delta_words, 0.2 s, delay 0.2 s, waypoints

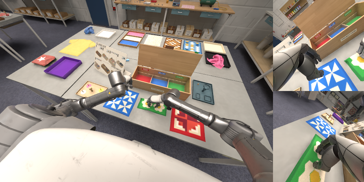R 142 726 354, 0 100 0, -95 0 31, 34, tips 14 26 134, 25 76 135, 6 76 135, -11 76 131. L -63 580 447, 0 100 0, -32 0 -95, 30, tips 15 -28 134, 25 -74 135, 7 -74 135, -11 -74 131. Base. Head 20 54. Camera 743, 0 82 58, 100 0 0

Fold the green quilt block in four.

R right 1 down 2 near 1 cw 1 close 10t501505500i500495500m500496500r500495500 L right 0 open 1t500500500i500500500m500500500r500500500 B499500500 E500499
